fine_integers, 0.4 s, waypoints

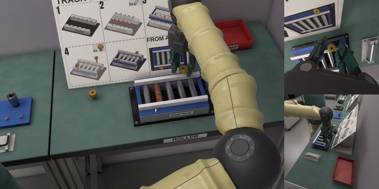R 781 28 934, 0 0 -100, 46 -89 0, 35. Camera 219 -543 1700, 38 55 -74, 77 -63 -7
78128,2815,93351,30500,7522,53,3537

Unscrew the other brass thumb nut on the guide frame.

78060,2758,93347,31409,-198,40,3537
